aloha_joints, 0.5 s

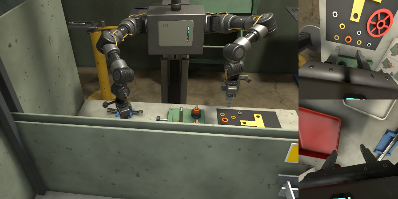R joints 100 19 -126 63 -64 23 20, 649 -273 78, 0 0 -100, -90 -45 0, 72. L joints 112 32 -121 97 -69 16 59, 550 282 150, 0 0 -100, 100 -7 0, 50. Torso joints 730. Camera 1691 -22 1019, -80 -8 -60, -7 100 -4
[1.954, 0.565, -2.113, 1.699, -1.205, 0.277, 1.026, 0.46, 1.742, 0.328, -2.196, 1.103, -1.118, 0.394, 0.353, 0.65, 0.730]

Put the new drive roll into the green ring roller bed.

[1.954, 0.565, -2.114, 1.698, -1.205, 0.278, 1.025, 0.46, 1.748, 0.586, -2.194, 1.126, -1.149, 0.353, 0.109, 0.65, 0.730]
